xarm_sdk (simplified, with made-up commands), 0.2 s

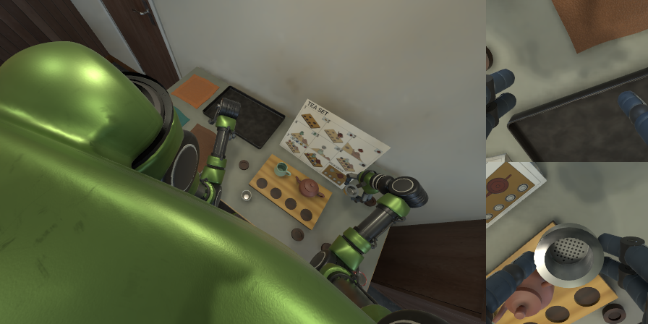R 529 -228 164, 0 -1 -100, -56 -83 0, 51, tips 0 -34 145, 12 34 147, -12 35 147. L 448 423 155, 0 0 -100, 45 89 0, 92, tips 0 55 145, 12 -54 147, -12 -54 147. Base. Head 37 65. Camera 81 37 892, 33 25 -91, 61 -80 0
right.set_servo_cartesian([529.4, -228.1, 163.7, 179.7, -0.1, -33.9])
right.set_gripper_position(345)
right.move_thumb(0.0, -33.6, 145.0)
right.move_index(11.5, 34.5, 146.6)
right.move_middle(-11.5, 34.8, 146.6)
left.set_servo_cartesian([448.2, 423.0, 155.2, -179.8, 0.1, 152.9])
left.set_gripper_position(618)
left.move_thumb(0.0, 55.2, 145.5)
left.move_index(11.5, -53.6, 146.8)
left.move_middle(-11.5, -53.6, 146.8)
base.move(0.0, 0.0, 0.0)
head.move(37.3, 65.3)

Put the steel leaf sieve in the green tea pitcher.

right.set_servo_cartesian([507.2, -184.1, 169.7, 179.7, -0.1, -30.6])
right.set_gripper_position(248)
right.move_thumb(0.0, -24.2, 143.7)
right.move_index(11.5, 25.8, 145.5)
right.move_middle(-11.5, 26.1, 145.5)
left.set_servo_cartesian([448.2, 423.0, 155.4, -179.8, 0.2, 152.9])
left.set_gripper_position(622)
left.move_thumb(0.0, 55.5, 145.4)
left.move_index(11.5, -54.0, 146.8)
left.move_middle(-11.5, -54.0, 146.8)
base.move(0.0, 0.1, 0.0)
